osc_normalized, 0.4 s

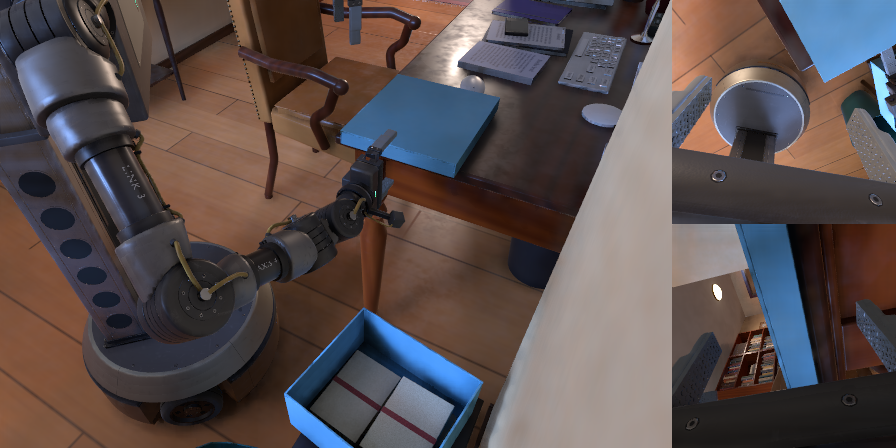R 559 -205 778, 71 70 0, 0 1 -100, 110. L 528 -13 981, 0 0 -100, 0 -100 0, 110. Camera 275 -944 1360, 16 70 -69, 97 -25 -3

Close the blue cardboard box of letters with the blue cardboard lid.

[0.094, 0.097, -0.002, -0.011, -0.006, 0.016, -0.27, 0.000, 0.000, 0.000, 0.000, 0.000, 0.000, -1.00]
